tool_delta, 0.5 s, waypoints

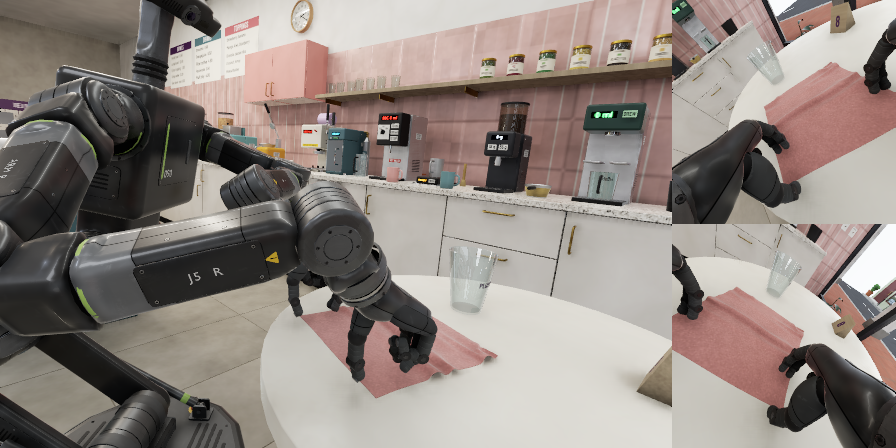R 75 252 414, -4 99 12, 88 -3 48, 51, tips 15 14 124, 24 81 125, 6 79 125, -10 40 66, -21 40 59. L -17 252 583, 8 99 -9, -88 2 -47, 50, tips 15 -14 124, 23 -79 125, 6 -80 125, -10 -40 66, -22 -39 60. Camera 279, 1 18 98, 100 -7 0

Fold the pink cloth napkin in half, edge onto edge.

R500500508500500500493t500503500i500496500m500496500r499500500l500500500 L499500507500501500497t500497500i500502500m500502500r500500500l501499500
